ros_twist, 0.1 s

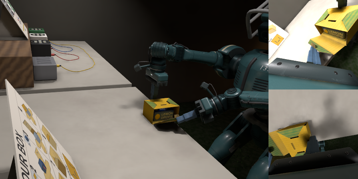R 564 -90 68, 0 0 -100, 1 -100 0, 0. L 546 93 55, 80 -35 -50, -61 -46 -65, 0. Base. Camera 1059 760 474, -40 -85 -36, -92 39 9

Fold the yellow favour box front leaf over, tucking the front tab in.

right_twist: {linear: {x: 0.000, y: 0.000, z: 0.000}, angular: {x: 0.00, y: 0.00, z: 0.00}}
right_gripper: {position: 0.000}
left_twist: {linear: {x: -0.003, y: -0.022, z: 0.033}, angular: {x: 0.05, y: -0.12, z: 0.00}}
left_gripper: {position: 0.000}
cmd_vel: {linear: {x: 0.000, y: 0.000}, angular: {z: 0.00}}
